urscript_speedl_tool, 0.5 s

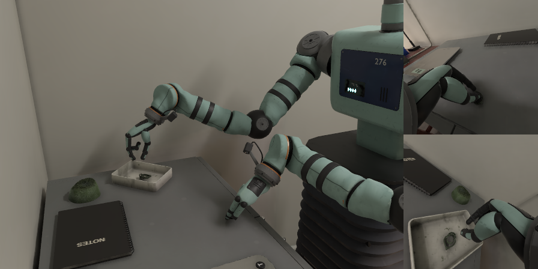R -190 385 875, 0 98 -18, -97 -4 -22, 5, tips 12 27 104, 13 52 105, 6 37 62. L 69 446 667, -46 86 20, 42 1 91, 1, tips 13 -30 105, 14 -50 105, 5 -37 62. Camera 460, 0 34 94, 100 0 0

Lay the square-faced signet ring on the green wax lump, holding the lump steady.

speedl(in_tool([0.028, 0.071, -0.036, 0.15, 0.67, -0.13]), a=5) # right
rq_move(239) # right
set_thumb([0.000, 0.000, 0.000]) # right
set_index([0.000, 0.000, 0.000]) # right
set_middle([0.000, 0.000, 0.000]) # right
speedl(in_tool([0.033, 0.001, -0.049, -0.05, 0.01, 0.10]), a=5) # left
rq_move(255) # left
set_thumb([0.000, -0.014, -0.006]) # left
set_index([0.001, 0.015, -0.004]) # left
set_middle([0.000, -0.001, -0.002]) # left
